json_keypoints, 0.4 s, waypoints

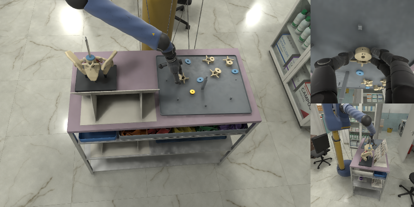R 476 -432 903, 22 26 -94, -76 65 0, 49, tips 0 -36 176, 15 35 178, -15 35 178. Base. Camera 1012 -1221 2159, -34 38 -86, 67 74 6
{"arm": {"points": [449.2, -463.0, 1015.7, 502.1, -453.7, 903.0, 449.8, -409.3, 903.0], "thumb": [0.0, -36.3, 176.3], "index": [15.2, 34.7, 177.8], "middle": [-15.2, 35.0, 177.7]}, "base": [0.0, 0.0, 0.000]}

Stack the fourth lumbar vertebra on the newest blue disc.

{"arm": {"points": [449.1, -463.0, 1015.6, 494.0, -446.9, 903.0, 457.9, -416.2, 902.9], "thumb": [0.0, -29.0, 175.5], "index": [15.2, 29.5, 177.8], "middle": [-15.2, 29.6, 177.3]}}
